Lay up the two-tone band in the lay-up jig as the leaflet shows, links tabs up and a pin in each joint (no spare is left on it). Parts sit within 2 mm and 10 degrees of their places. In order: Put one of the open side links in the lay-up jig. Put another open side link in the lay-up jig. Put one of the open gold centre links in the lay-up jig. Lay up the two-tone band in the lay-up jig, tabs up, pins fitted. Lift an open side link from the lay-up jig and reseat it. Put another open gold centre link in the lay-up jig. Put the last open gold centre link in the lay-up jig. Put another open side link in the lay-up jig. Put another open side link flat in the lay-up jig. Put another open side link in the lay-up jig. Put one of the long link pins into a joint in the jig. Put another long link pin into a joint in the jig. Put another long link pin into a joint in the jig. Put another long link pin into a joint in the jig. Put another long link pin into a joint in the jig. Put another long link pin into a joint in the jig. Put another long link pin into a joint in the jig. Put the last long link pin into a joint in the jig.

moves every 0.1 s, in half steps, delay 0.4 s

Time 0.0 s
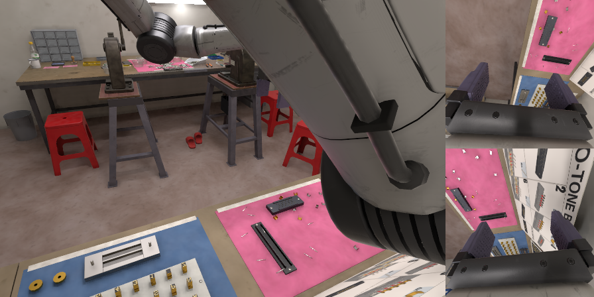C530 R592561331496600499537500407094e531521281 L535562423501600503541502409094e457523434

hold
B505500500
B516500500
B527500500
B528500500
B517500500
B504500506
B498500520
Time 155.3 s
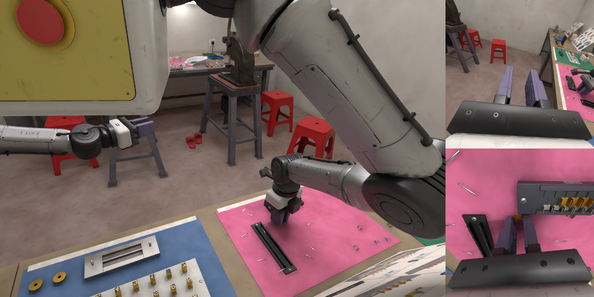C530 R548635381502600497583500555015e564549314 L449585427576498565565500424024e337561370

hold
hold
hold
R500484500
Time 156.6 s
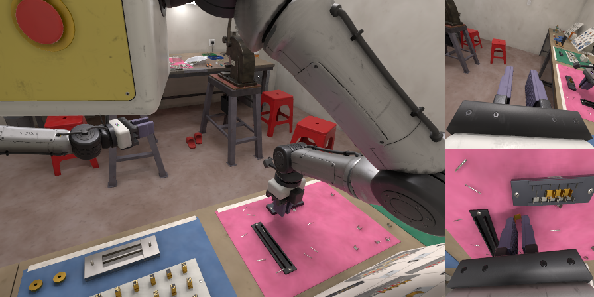C530 R549627383502600497588500548010e566547313 L448585427576498565565500424024e337561370

R500510504
R500510500
R500506500500500500500
R500504500
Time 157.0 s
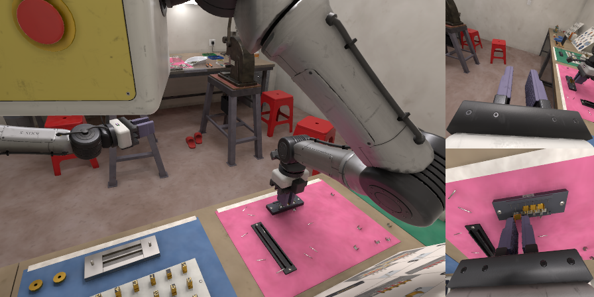C530 R553627392501600497592500539010e566550319 L449585427576498565565500424024e337561370

hold
hold
hold
R500502500
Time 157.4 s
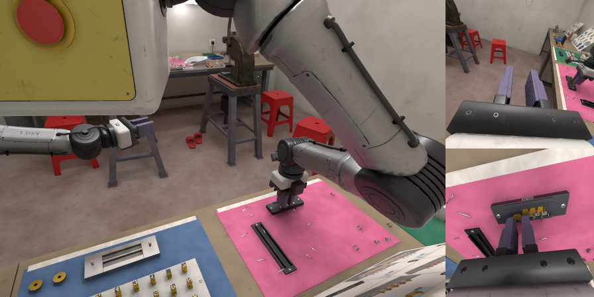C530 R553629392501600496593500538010e565551320 L449585427576498565565500424024e337561370

R500506500
R500508500
R500506502
R500504500
R500504500
hold
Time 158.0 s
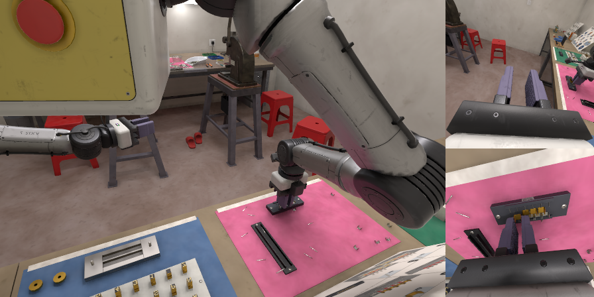C530 R553630392501600496593500538010e564552320 L449585427576498565565500424024e337561370

hold
hold
hold
hold
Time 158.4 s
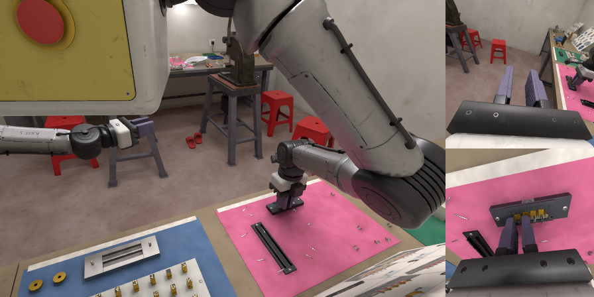C530 R553631392501600496593500538010e564552320 L449585427576498565565500424024e337561370

R500500498
R502500498
R502500498
hold
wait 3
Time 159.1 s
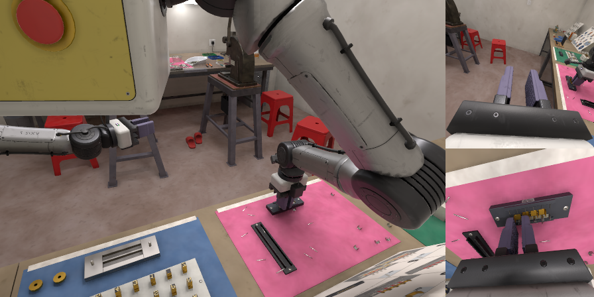C530 R553631391501600496593500538010e564552320 L449585427576498565565500424024e337561370

hold
hold
R500502500
hold
R500502500
R500502500
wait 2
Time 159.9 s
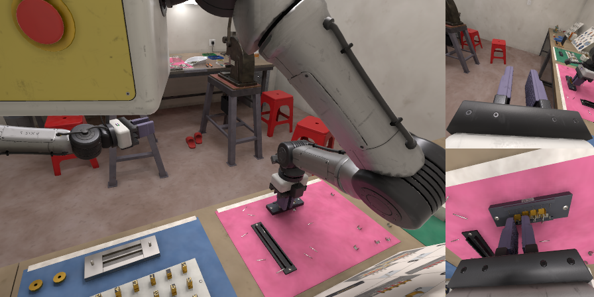C530 R554631391501600496593500538010e564552320 L449585427576498565565500424024e337561370

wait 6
R500500500500500500508
hold
hold
hold
hold
hold
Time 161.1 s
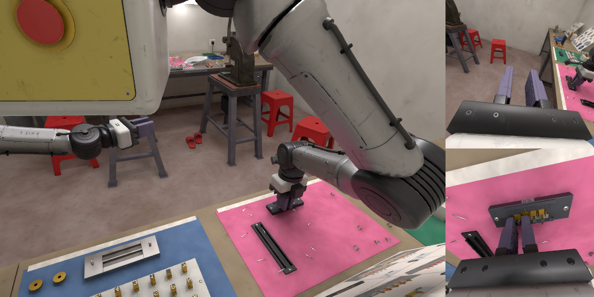C530 R554631391501600496593500538010e564552320 L449585427576498565565500424024e337561370

R500492500
R500486500500502500500
R504484502500510500500
R508484504500520500500
R522486509500528500500e488508495
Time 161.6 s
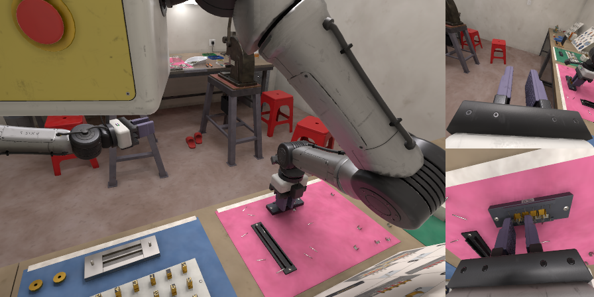C530 R554631391501600496593500538018e564552320 L449585427576498565565500424024e337561370

R537488516500534500500
R547492522500536500500
R551494524500536500500
R553496522500536500500
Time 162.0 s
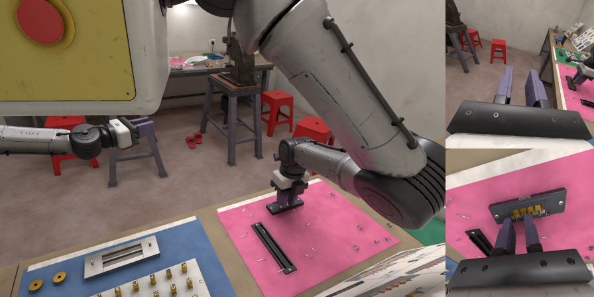C530 R554628392501600496595500531018e564552319 L449585427576498565565500424024e337561370

R551498522500536500500
R551500524500536500500
R551500524500536500500
R553500524500536500500
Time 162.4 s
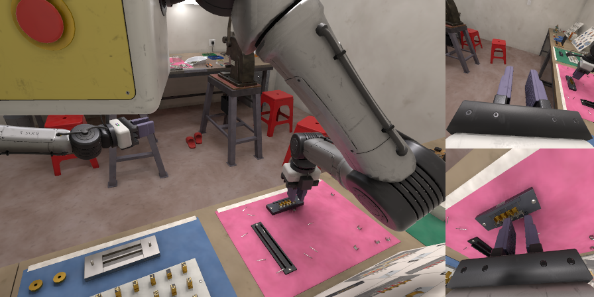C530 R563626395500600496600500505018e562554320 L449585427576498565565500424024e337561370

R553500524500536498500
R553502524500536498500
R553502524500536500500
R551502522500534500500
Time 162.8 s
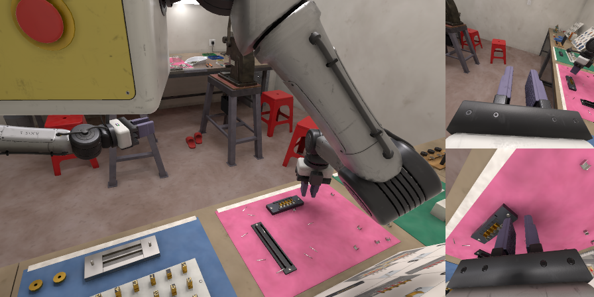C530 R573626399498600496598501478018e562556325 L449585427576498565565500424024e337561370

R553504522500534500500
R553506522500536498500
R551508522500536498500
R547510522500536500500
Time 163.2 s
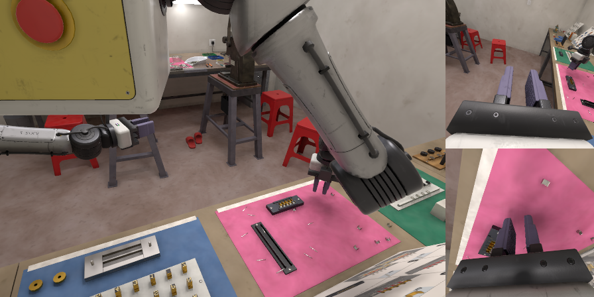C530 R584627404497600497588501453018e561558332 L448585427576498565565500424024e337561370

R539512518500536500500
R525512511500530498500
R510512504500524498500
R502512500500514500500
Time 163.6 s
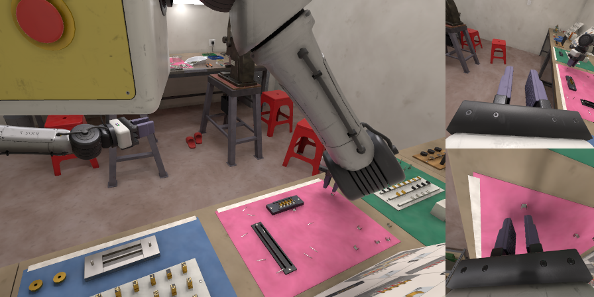C530 R594628409497600497573500432018e561559341 L449585427576498565565500424024e337561370

R500510500
R500508500
R500506500
hold
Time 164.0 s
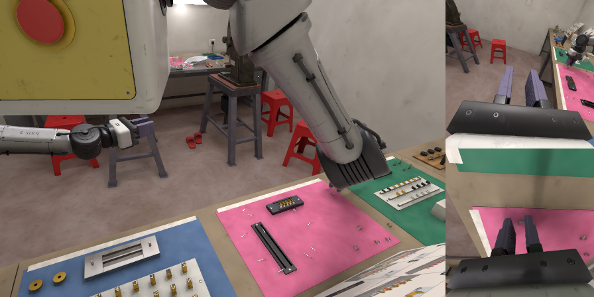C530 R600630412497600498556500417018e561560348 L449585427576498565565500424024e337561370

hold
hold
R500504498
R498508498
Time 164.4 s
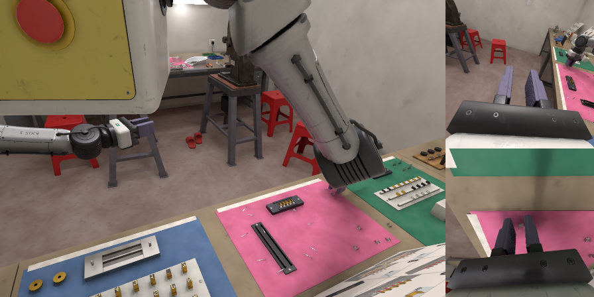C530 R600632412496600498554500416018e560560349 L449585427576498565565500424024e337561370

R498512500
R500510500
R500508500
R500504500
hold
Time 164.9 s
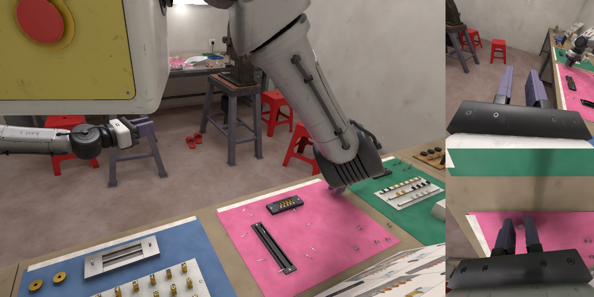C530 R599633412496600498554500416018e560561349 L449585427576498565565500424024e337561370

hold
R500500500500500498497
hold
hold
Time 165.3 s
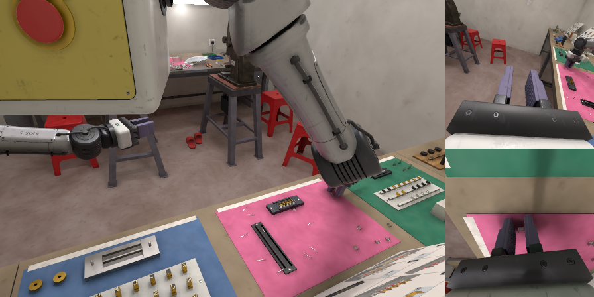C530 R599635412496600498554500416018e559561350 L449585427576498565565500424024e337561370

hold
hold
R502500500500500502497
hold
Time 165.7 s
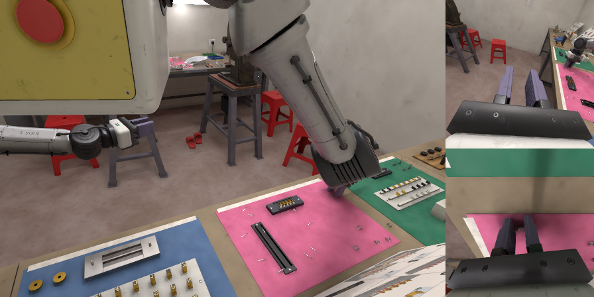C530 R599635412497600498554500416018e559561350 L449585427576498565565500424024e337561370

R500500500500500500497
hold
hold
hold
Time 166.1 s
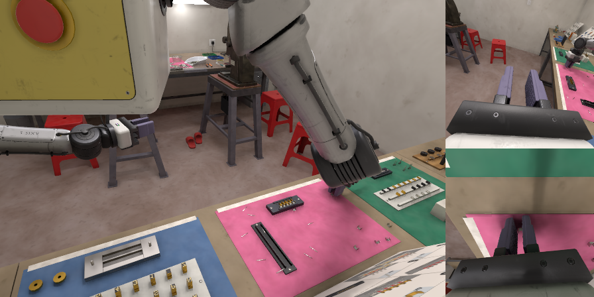C530 R599635412496600498554500416012e559561350 L448585427576498565565500424024e337561370

hold
R500492500
R500486502
R502484502500490500500
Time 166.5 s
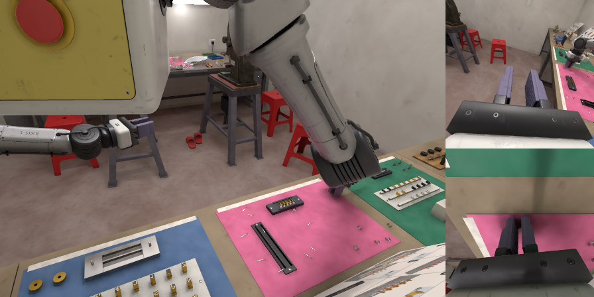C530 R599635412496600498554500416010e559561350 L449585427576498565565500424024e337561370

R498484500500480500500
R486478497500472500500
R474474495500466500500
R466478491500464500500
R458484492500464500500
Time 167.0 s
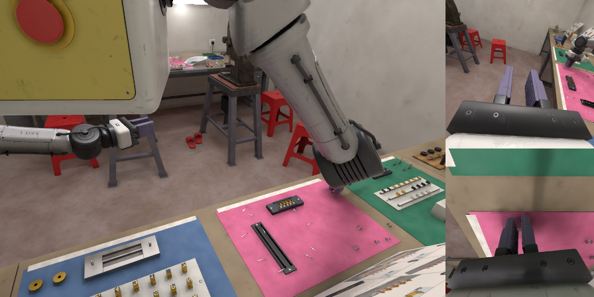C530 R600633412497600498556500417010e560560349 L449585427576498565565500424024e337561370

R454490490500464502500
R452494490500464502500
R454496490500466500500
R454498490500466500500
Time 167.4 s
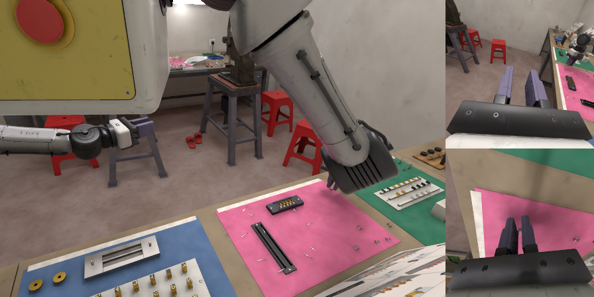C530 R595628411498600497574500433010e562559343 L449585427576498565565500424024e337561370

R452498490500464500500
R454498492500464500500
R454500490500464502500
R454500490500464502500
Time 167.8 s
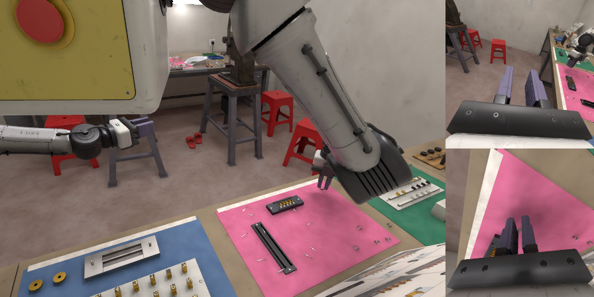C530 R586626409498600497589500455010e562558337 L449585427576498565565500424024e337561370

R452500490500464500500
R452502490500464500500
R454502490500466500500
R454502492500466500500
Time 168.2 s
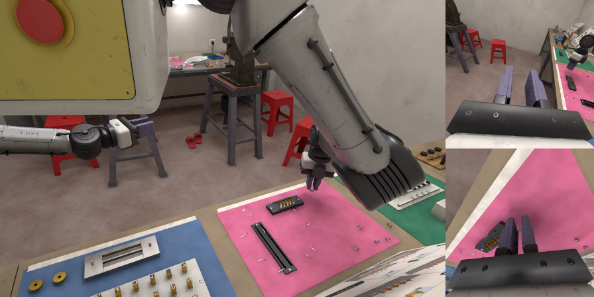C530 R577626407499600496598500480010e563557332 L449585427576498565565500424024e337561370

R458504492500464502500
R464506494500464502500
R476506495500470500500
R486506499500476500500
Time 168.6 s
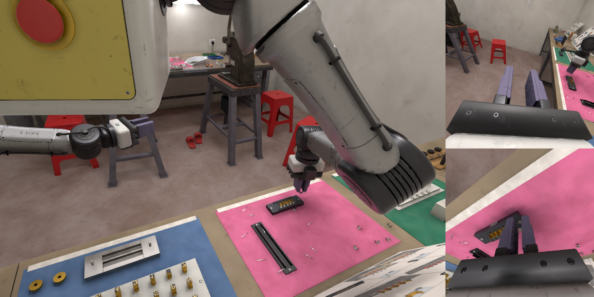C530 R567626405500600496600500507010e564555330 L449585427576498565565500424024e337561370

R494508500500486500500
R500508500
R500508498
R500506500
